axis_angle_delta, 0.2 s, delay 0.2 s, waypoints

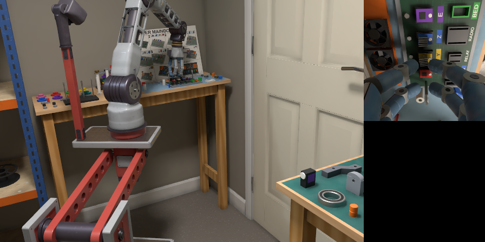R 815 -135 903, -8 11 -99, -83 -56 0, 12, tips 18 -15 146, 18 13 146, -18 14 146, -18 -13 146. Base. Camera -1076 -506 1272, 93 17 -32, 16 -98 -6

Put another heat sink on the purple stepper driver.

position: 0.0 0.0 0.4; gripper: 1.8; thumb: 0.0 -0.2 0.1; index: 0.0 0.4 0.1; middle: 0.0 0.4 0.1; ring: 0.0 -0.4 0.1
base: 0.0 0.0 0.0
